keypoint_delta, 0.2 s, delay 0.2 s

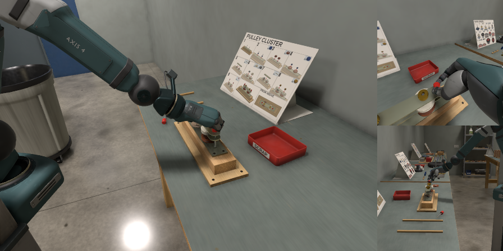R 51 370 611, 34 77 55, 85 0 -53, 4, tips 14 33 124, 16 59 125, 7 44 65. Base. Camera 505, -3 51 86, 100 7 0

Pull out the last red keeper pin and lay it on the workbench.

R499479500504501498496500502t505525490i505476489m500501497 B500500500
